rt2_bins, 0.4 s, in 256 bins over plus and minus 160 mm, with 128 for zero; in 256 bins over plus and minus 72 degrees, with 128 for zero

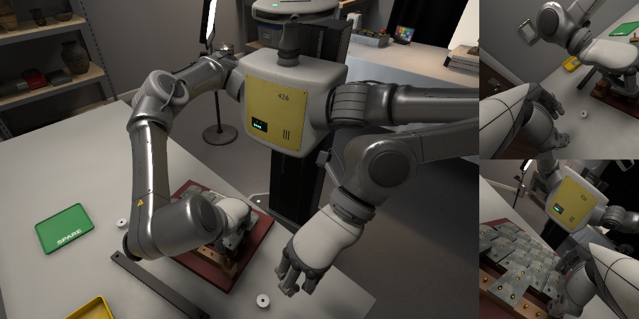R 511 147 61, -8 -2 -100, -99 -12 8, 61, tips 12 12 134, 26 89 136, 7 90 136, -11 43 72. L 527 330 127, 0 0 -100, -97 23 0, 35, tips 14 -25 134, 25 -76 135, 7 -77 135, -11 -43 71. Base. Camera 772 408 589, -58 -50 -64, -63 78 -4

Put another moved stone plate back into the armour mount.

0 128 128 126 128 128 128 108 128 130 128 128 127 128 128 126 128 128 128 128 128 128 128 128 128 128 167 128 128 128 128 128 128 128 128 128 128 128 128 128 128 128
